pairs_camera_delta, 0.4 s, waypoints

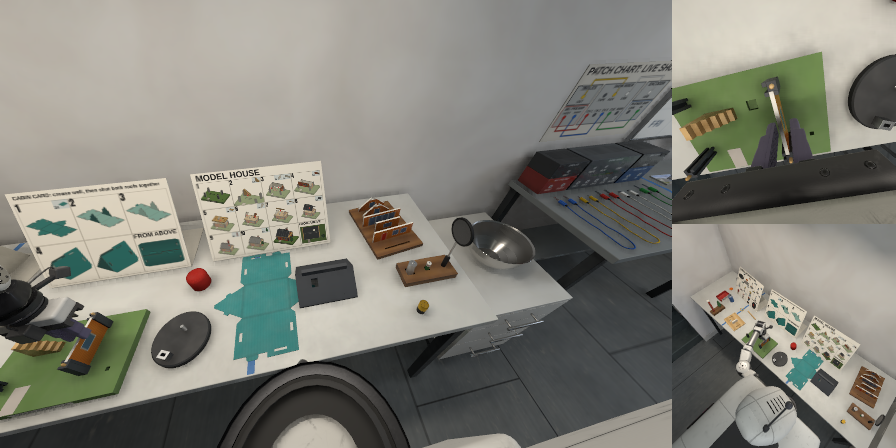R -609 259 526, 0 71 70, 98 -14 15, 18. Base. Camera 650, 0 -71 -70

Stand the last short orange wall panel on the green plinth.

position x=+73 y=-47 z=+7 rotation rx=+0.0 ry=-6.5 rz=-6.7 grip=+8 | base forward=+0 left=+0 turn_left=+0.0
